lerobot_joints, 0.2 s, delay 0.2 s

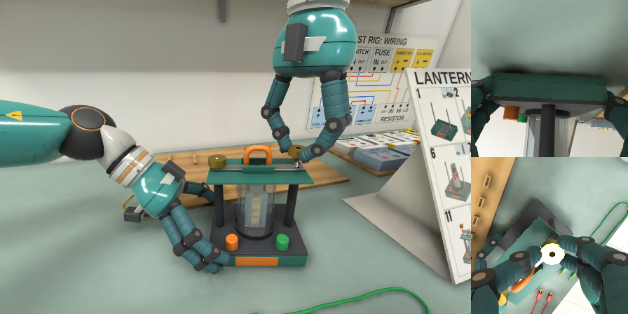R joints 102 65 -89 114 101 -77 -143, 406 -172 988, 0 0 -100, -86 -51 0, 16, tips 0 -16 145, 12 17 146, -12 18 146. L joints 69 34 -72 80 -67 52 25, 434 -63 844, -20 -69 -69, 96 -28 0, 103, tips 0 60 146, 12 -60 147, -12 -60 147. Torso joints 486. Base. Head -16 24. Camera 197 -25 1078, 88 -25 -41, -27 -96 0
{"right_j1.pos": 101.5, "right_j2.pos": 65.2, "right_j3.pos": -89.0, "right_j4.pos": 114.2, "right_j5.pos": 101.2, "right_j6.pos": -76.9, "right_j7.pos": -142.9, "right_grip.pos": 13, "right_thumb_x.pos": 0.0, "right_thumb_y.pos": -16.1, "right_thumb_z.pos": 144.6, "right_index_x.pos": 11.5, "right_index_y.pos": 16.5, "right_index_z.pos": 145.9, "right_middle_x.pos": -11.5, "right_middle_y.pos": 17.9, "right_middle_z.pos": 146.2, "left_j1.pos": 68.9, "left_j2.pos": 34.0, "left_j3.pos": -72.2, "left_j4.pos": 79.7, "left_j5.pos": -67.1, "left_j6.pos": 51.7, "left_j7.pos": 24.5, "left_grip.pos": 82, "left_thumb_x.pos": 0.0, "left_thumb_y.pos": 60.3, "left_thumb_z.pos": 145.9, "left_index_x.pos": 11.5, "left_index_y.pos": -60.1, "left_index_z.pos": 147.1, "left_middle_x.pos": -11.5, "left_middle_y.pos": -60.1, "left_middle_z.pos": 147.1, "t1.pos": 486.4, "forward.pos": 0.0, "left.pos": 0.0, "turn_left.pos": 0.0, "pan.pos": -15.9, "tilt.pos": 24.0}

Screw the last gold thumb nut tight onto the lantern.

{"right_j1.pos": 100.9, "right_j2.pos": 65.1, "right_j3.pos": -89.2, "right_j4.pos": 114.4, "right_j5.pos": 100.5, "right_j6.pos": -76.5, "right_j7.pos": -142.7, "right_grip.pos": 1, "right_thumb_x.pos": 0.0, "right_thumb_y.pos": -5.6, "right_thumb_z.pos": 140.6, "right_index_x.pos": 11.5, "right_index_y.pos": 9.5, "right_index_z.pos": 143.7, "right_middle_x.pos": -11.5, "right_middle_y.pos": 8.7, "right_middle_z.pos": 143.1, "left_j1.pos": 68.9, "left_j2.pos": 34.1, "left_j3.pos": -72.2, "left_j4.pos": 79.7, "left_j5.pos": -67.2, "left_j6.pos": 51.3, "left_j7.pos": 24.8, "left_grip.pos": 70, "left_thumb_x.pos": 0.0, "left_thumb_y.pos": 23.4, "left_thumb_z.pos": 144.9, "left_index_x.pos": 11.5, "left_index_y.pos": -28.0, "left_index_z.pos": 147.1, "left_middle_x.pos": -11.5, "left_middle_y.pos": -28.0, "left_middle_z.pos": 147.1, "t1.pos": 486.4, "forward.pos": 0.0, "left.pos": 0.0, "turn_left.pos": 0.0, "pan.pos": -15.9, "tilt.pos": 24.0}
